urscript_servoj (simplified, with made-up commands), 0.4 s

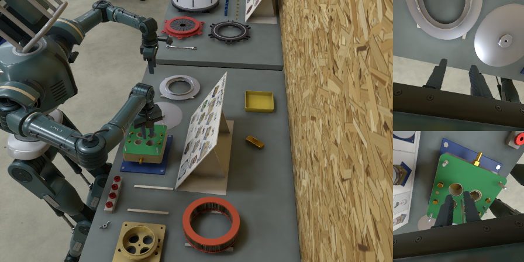R joints 84 25 -87 100 -93 89 -49, 428 -50 960, -3 4 -100, -83 -55 0, 20. L joints 62 78 -59 118 87 -95 38, 373 361 982, 0 0 -100, 0 -100 0, 43. Torso joints 418. Base. Camera 743 -1135 2019, -8 72 -68, 99 10 -1
right: servoj([1.4639, 0.4423, -1.5212, 1.7518, -1.6234, 1.5565, -0.8500])
right: rq_move(208)
left: servoj([1.0798, 1.3652, -1.0355, 2.0584, 1.5111, -1.6655, 0.6613])
left: rq_move(155)
set_torso([0.418])
set_base([0.000, 0.000, 0.0000])

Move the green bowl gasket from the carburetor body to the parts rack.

right: servoj([1.4633, 0.4055, -1.5297, 1.6958, -1.6184, 1.5598, -1.1348])
set_base([0.000, 0.000, 0.0001])
